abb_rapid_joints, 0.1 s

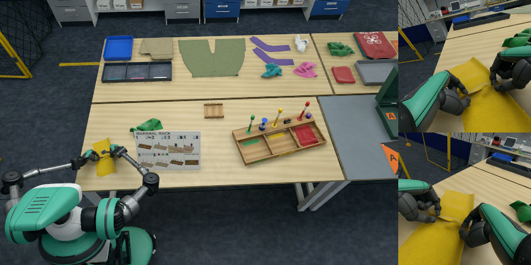R joints 66 36 -78 81 66 -38 41, 582 -42 12, -13 41 -90, 97 23 -3, 0, tips 16 40 121, 17 55 122, 7 44 69, -10 40 61, -21 39 55. L joints 84 36 -107 97 29 -46 114, 564 45 12, 10 -41 -91, -97 -23 -1, 0, tips 17 -38 122, 17 -58 123, 6 -43 66, -10 -41 58, -21 -40 53. Torso joints 258. Base. Camera -340 -610 1725, 53 -3 -84, -5 -100 0
T_ROB_R: MoveAbsJ [66.1,35.7,-78.5,81.3,65.7,-37.8,41.2], vmax, fine, tool0;
T_ROB_R: g_MoveTo 0.0;
T_ROB_R: Set_thumb [16.5,39.9,121.0];
T_ROB_R: Set_index [16.7,54.9,122.0];
T_ROB_R: Set_middle [6.7,43.5,68.9];
T_ROB_R: Set_ring [-9.9,40.5,61.2];
T_ROB_R: Set_little [-20.7,39.2,55.4];
T_ROB_L: MoveAbsJ [84.2,36.4,-107.4,96.8,29.3,-45.6,114.2], vmax, fine, tool0;
T_ROB_L: g_MoveTo 0.0;
T_ROB_L: Set_thumb [16.9,-37.9,121.8];
T_ROB_L: Set_index [16.6,-58.1,123.3];
T_ROB_L: Set_middle [6.4,-43.3,65.9];
T_ROB_L: Set_ring [-9.8,-41.0,58.5];
T_ROB_L: Set_little [-21.2,-39.8,53.0];
Set_torso [258.1];
Set_base [0.0,0.0,0.0];

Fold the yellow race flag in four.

T_ROB_R: MoveAbsJ [66.0,35.6,-78.6,81.3,65.6,-37.9,41.3], vmax, fine, tool0;
T_ROB_R: Set_thumb [15.5,39.4,122.0];
T_ROB_R: Set_index [16.2,55.5,122.9];
T_ROB_R: Set_middle [6.7,43.5,66.0];
T_ROB_R: Set_ring [-9.9,40.6,59.5];
T_ROB_R: Set_little [-20.7,39.7,53.5];
T_ROB_L: MoveAbsJ [84.0,36.3,-107.5,96.5,29.4,-45.5,114.2], vmax, fine, tool0;
T_ROB_L: g_MoveTo 2.8;
T_ROB_L: Set_thumb [14.9,-34.4,123.7];
T_ROB_L: Set_index [15.6,-61.6,124.3];
T_ROB_L: Set_middle [6.4,-44.3,66.0];
T_ROB_L: Set_ring [-9.8,-42.0,59.0];
T_ROB_L: Set_little [-21.2,-40.7,53.5];
